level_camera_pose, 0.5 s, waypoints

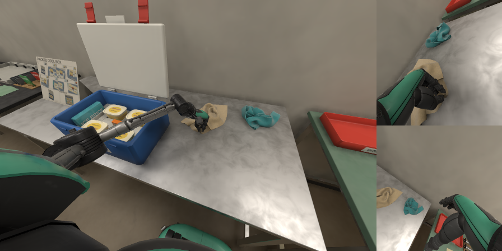R 372 -44 319, 0 100 0, 34 0 94, 96, tips 15 -12 123, 21 106 124, 4 106 125, -13 107 122, -28 104 102. L 51 475 449, 0 100 -1, -82 -1 -57, 0, tips 11 -39 124, 23 -51 126, 2 -53 126, -13 -47 122, -27 -49 110. Base. Head 20 40. Camera 1333, -2 71 71, 100 3 0
R593489330500600500534500594096t500500500i500500500m500500500r500500500l500500500 L513619362500600499418499443000t500500500i500500500m500500500r500500500l500500500 B500500500 E500500

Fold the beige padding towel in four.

L515603362505600498420503441000t507471487i496518492m502510495
